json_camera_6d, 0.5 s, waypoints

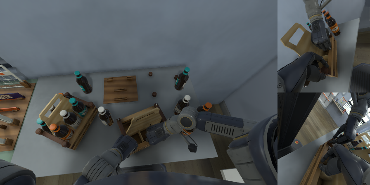R 73 229 660, -6 40 92, -91 36 -22, 0, tips 15 37 124, 16 57 125, 6 44 74, -9 40 66, -21 39 59. L -40 260 614, 0 50 87, -58 70 -41, 3, tips 1 -33 125, 28 -58 126, 6 -44 71, -10 -41 64, -22 -41 58. Base. Head -6 60. Camera 773, 0 -50 -87
{"right": {"position": [0.073, 0.229, 0.660], "rotation": [0.415, 0.844, -0.338, -0.908, 0.359, -0.217], "gripper": 0.000, "thumb": [0.015, 0.037, 0.124], "index": [0.016, 0.057, 0.125], "middle": [0.006, 0.044, 0.074], "ring": [-0.009, 0.040, 0.066], "little": [-0.021, 0.039, 0.059]}, "left": {"position": [-0.040, 0.260, 0.614], "rotation": [0.812, 0.508, -0.289, -0.584, 0.703, -0.406], "gripper": 0.003, "thumb": [0.001, -0.033, 0.125], "index": [0.028, -0.058, 0.126], "middle": [0.006, -0.044, 0.071], "ring": [-0.010, -0.041, 0.064], "little": [-0.022, -0.041, 0.058]}, "base": [0.000, 0.000, 0.000], "head": [-0.100, 1.050]}

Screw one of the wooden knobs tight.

{"right": {"position": [0.076, 0.231, 0.667], "rotation": [0.416, 0.843, -0.342, -0.908, 0.363, -0.210], "gripper": 0.007, "thumb": [0.018, 0.031, 0.125], "index": [0.015, 0.064, 0.126], "middle": [0.006, 0.044, 0.074], "ring": [-0.009, 0.040, 0.067], "little": [-0.021, 0.039, 0.059]}, "left": {"position": [-0.040, 0.260, 0.615], "rotation": [0.811, 0.508, -0.290, -0.585, 0.702, -0.405], "gripper": 0.015, "thumb": [0.008, -0.025, 0.124], "index": [0.023, -0.068, 0.126], "middle": [0.006, -0.045, 0.070], "ring": [-0.010, -0.041, 0.064], "little": [-0.021, -0.041, 0.057]}, "base": [0.000, 0.000, 0.000], "head": [-0.102, 1.049]}
